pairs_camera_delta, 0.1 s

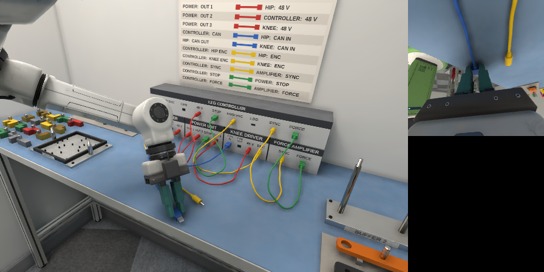R -67 170 535, 23 97 0, 84 -20 50, 16. Base. Camera 407, 4 -90 -44

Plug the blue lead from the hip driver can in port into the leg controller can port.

position x=+0 y=-3 z=-1 rotation rx=+0.0 ry=+0.0 rz=+0.0 grip=-16 | base forward=+0 left=+0 turn_left=+0.0
